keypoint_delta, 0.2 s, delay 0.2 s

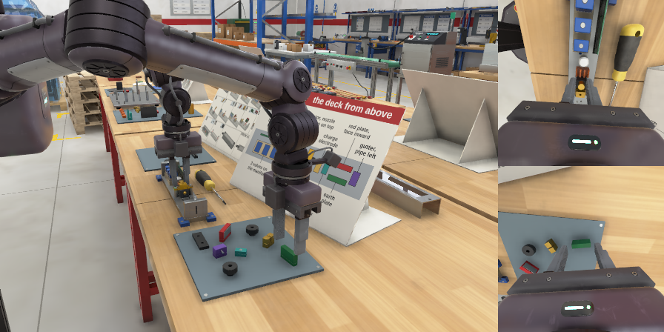R 73 377 646, 0 100 0, 53 0 -85, 52. L -178 383 956, 0 100 0, 93 0 37, 20. Base. Camera 1329, 0 34 94, 100 0 0

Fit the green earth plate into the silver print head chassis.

R501509500 L500500500 B500500500
